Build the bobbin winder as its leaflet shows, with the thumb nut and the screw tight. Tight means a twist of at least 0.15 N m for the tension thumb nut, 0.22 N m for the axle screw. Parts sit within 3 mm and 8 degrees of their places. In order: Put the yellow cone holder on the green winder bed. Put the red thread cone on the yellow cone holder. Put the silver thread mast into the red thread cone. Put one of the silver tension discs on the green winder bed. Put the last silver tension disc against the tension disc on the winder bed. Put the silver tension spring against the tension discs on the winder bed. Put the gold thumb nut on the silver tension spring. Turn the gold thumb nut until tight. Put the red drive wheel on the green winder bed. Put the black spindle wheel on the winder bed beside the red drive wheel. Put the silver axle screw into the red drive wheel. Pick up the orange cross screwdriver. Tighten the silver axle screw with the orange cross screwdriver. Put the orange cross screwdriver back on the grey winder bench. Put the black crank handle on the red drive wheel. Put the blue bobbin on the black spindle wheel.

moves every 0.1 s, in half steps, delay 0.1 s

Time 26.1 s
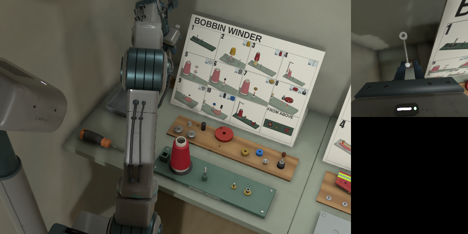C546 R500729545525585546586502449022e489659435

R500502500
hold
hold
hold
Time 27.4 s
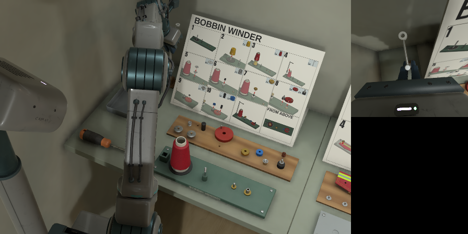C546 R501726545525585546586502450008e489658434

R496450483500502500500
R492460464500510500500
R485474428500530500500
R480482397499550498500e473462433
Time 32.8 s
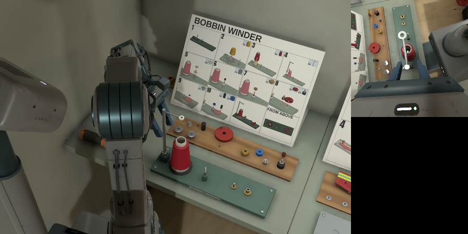C546 R498727452546585475449502414040e483642388

R486470507
R481454511
R480448514
R487456516501498502500
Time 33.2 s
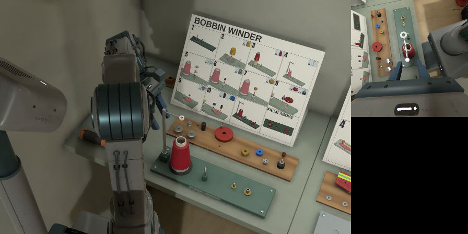C546 R494719454546585475449502414040e483642387

R495478528502492503500
R499504552504484509500
R500528578507474517500
R500542595509464523500
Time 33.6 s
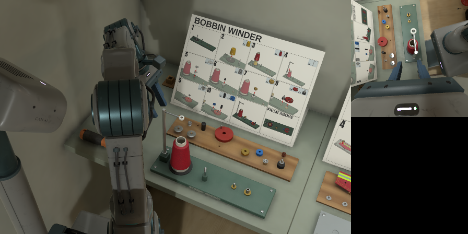C546 R493718464542589482459501409040e482642392

R507548592510460525500
R522550575509462523500
R544550550507462524500
R570550520504460527500
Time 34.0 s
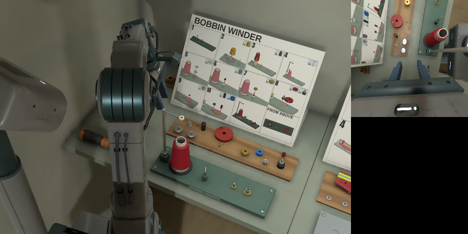C546 R498728480530595496484501401040e483644401

R584554498502456528500
R581558488500458529500
R565564489500462524500
R546572493500474517500
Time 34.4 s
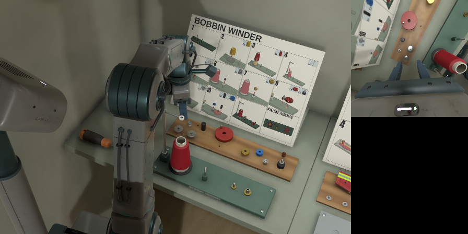C546 R515741479511599502513501401040e489645404

R527572493500484510500
R511558495
R503540498
R500520500500500500500
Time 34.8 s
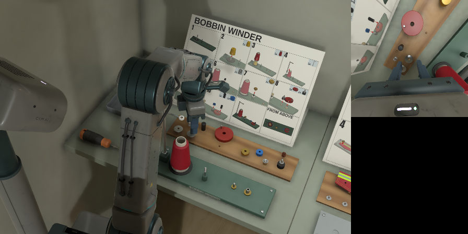C546 R518753479506600502520501402040e492647410

R500508500
hold
hold
R501512502
R499524503
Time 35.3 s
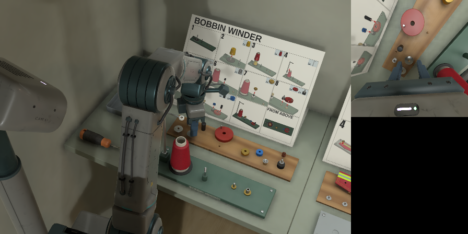C546 R518754479506600502520501402040e492647412

R499532503
R500528500
R500520500
hold
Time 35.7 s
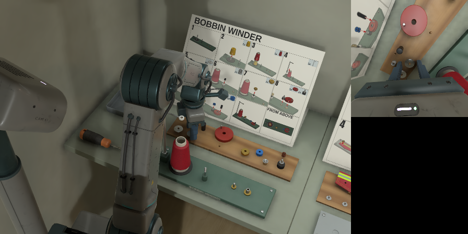C546 R518760479506600502520501402040e493648415

hold
hold
R500500500500500500482
hold
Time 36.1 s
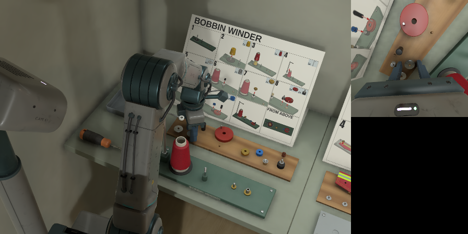C546 R518760479506600502520501402027e493649415

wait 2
R500498500500500500493
R500486500500500500504
R499470498
R501448497
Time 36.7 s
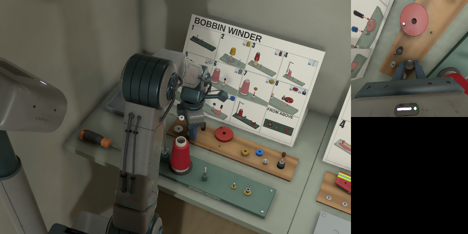C546 R518759479506600502520501402027e492648413

R504430492
R510412483
R517406471500498500500
R529424461500496500500
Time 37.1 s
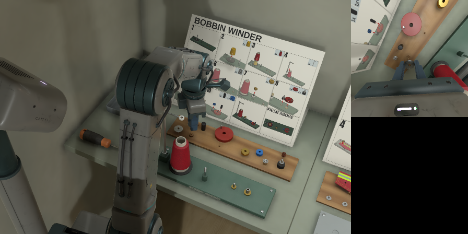C546 R519744477506600503520501402027e490645403

R539454451498492501500
R539480451498470501500
R533494456500444500500
R525500459499428498500
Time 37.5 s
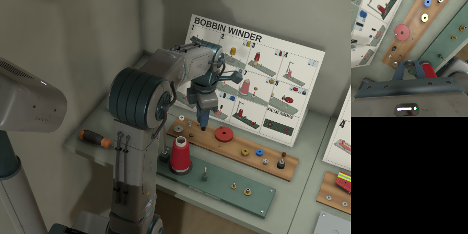C546 R527735468505600503535502406027e490643395

R521500464499424498500
R517500464500424500500
R514500464500424500500
R511500463500424500500
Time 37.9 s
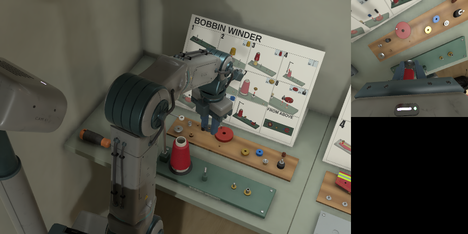C546 R532735461503600506578501437027e489642390

R508500463499424498500
R505500465499424498500
R503500462498424501500
R500500461498424501500
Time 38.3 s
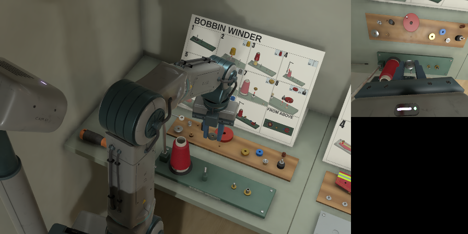C546 R533735455500600507599501486027e487642385

R497500461500424500500
R494500460500424500500
R494502460500424500500
R496504462499424498500
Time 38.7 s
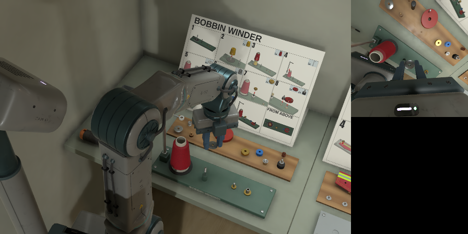C546 R532735448496600505592501539027e485642378

R497504463499424498500
R498510465500426500500
R496522469498432501500
R495538482500450500500
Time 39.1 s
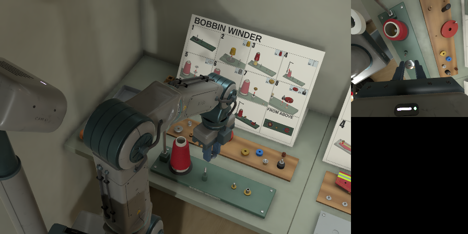C546 R530737441495600503560501580027e483642372

R493548497500472500500
R492542506500488500500
R490530507
R492514503
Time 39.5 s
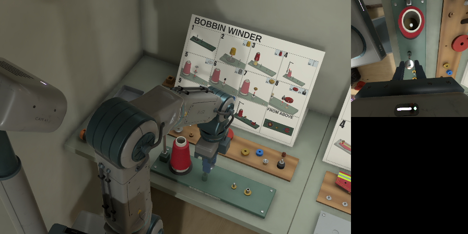C546 R528745441494600501543501590027e485642376

R496506501
R498502501
hold
R498500501
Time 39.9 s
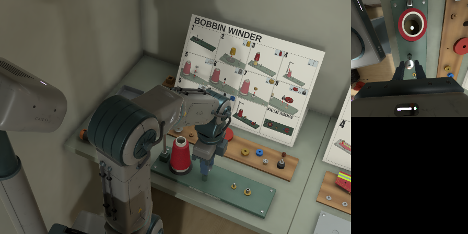C546 R527747441494600502543501590027e485642376

hold
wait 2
R500500500500500500490
R497500502
R495502503
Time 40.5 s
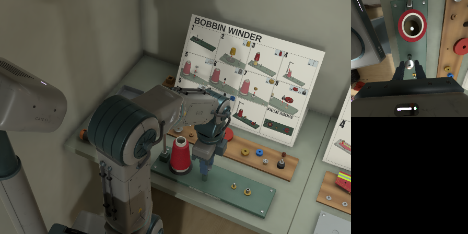C546 R527747441494600502543501590027e485642376

R495504503
R497504502
R497504502
R498504501
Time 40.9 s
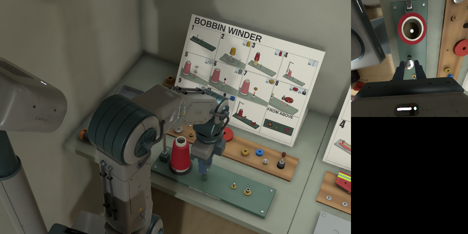C546 R526747442494600502543501590027e485642376

R500504500
R500504500
R500506500
R499508498
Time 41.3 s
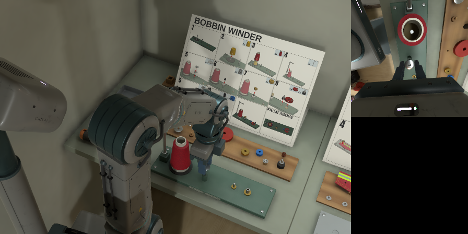C546 R525748442494600502543501590027e485642377

R499510498
R499510498
R497512499
R500500500
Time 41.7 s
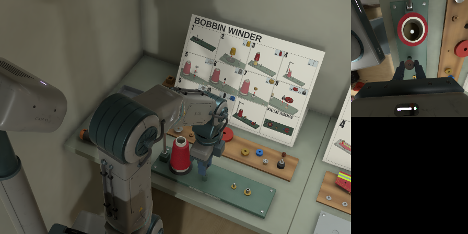C546 R525749442495600502543501590026e485642377

hold
hold
hold
hold
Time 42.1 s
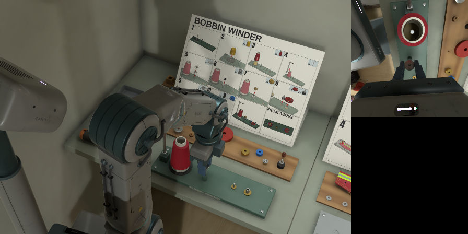C546 R525749442494600502543501590026e485642377

hold
R499498498
hold
R500502500
R500506500
R500510500
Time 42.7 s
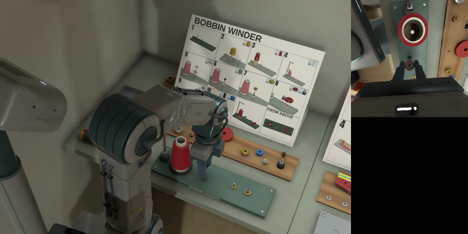C546 R525749442494600502543501590026e485642377

R499510498
R500500500
hold
hold
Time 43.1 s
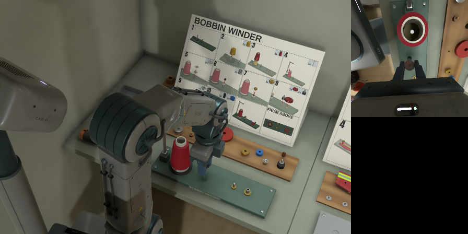C546 R525749442494600502543501590026e485642377

hold
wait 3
R500500500502500503500
R500500500506502505500
R500500500512504511500
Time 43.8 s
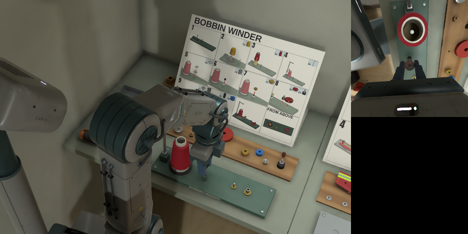C546 R525749442493600503544501590026e485642377

R500500500516506516500
R500500500520506522500
R498500501523508523500
R498500501524508525500
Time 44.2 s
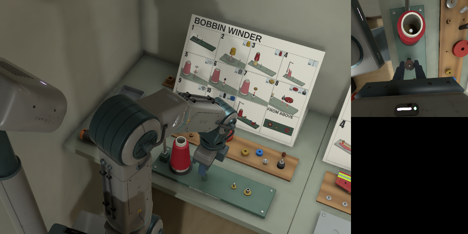C546 R525749442481597515547496588026e486642376

R498500501524508525500
R498500501526508523500
R500500500526508523500
R500500500525508522500
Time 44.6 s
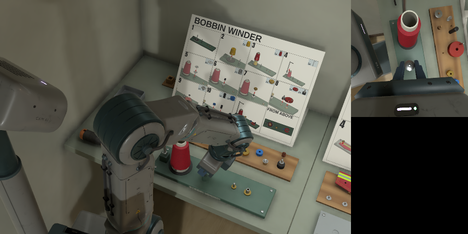C546 R525748442467588533554489584026e488642378

R500502500524508520500
R500498500521508517500
R501498502520506515500
R501498502515504511500
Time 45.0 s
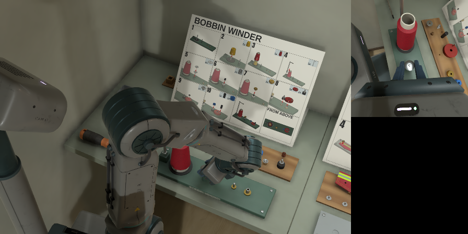C546 R526748442457576549560484578026e491642382

R501500502509502506500
R500500500504502502500
hold
hold
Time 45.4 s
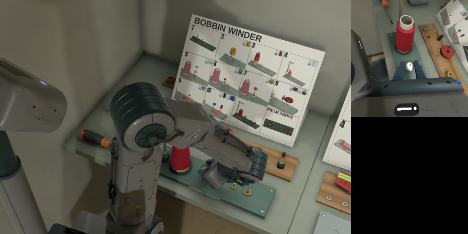C546 R526747442455571554562482576026e492642384

hold
R500504500
R500506500
R500508500
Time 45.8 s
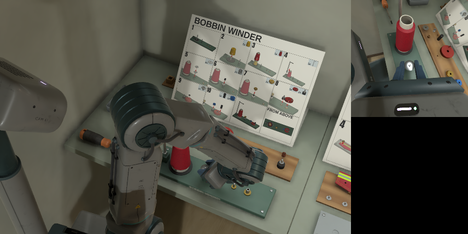C546 R526748442455571554562482576026e492642385

R500510500
R499512498
R499512498
R500512500
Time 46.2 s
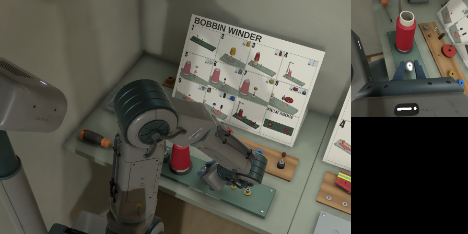C546 R526750442455571554562482576026e494642387

R500512500
R500512500
R501512497
R502512499
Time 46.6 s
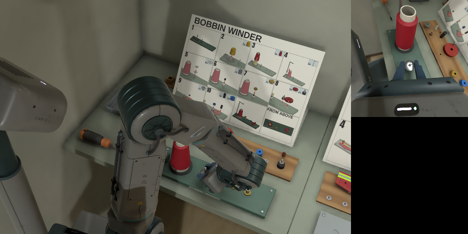C546 R526753442455571554562482576026e495643390

R502510499
R502508499
R499506498
hold
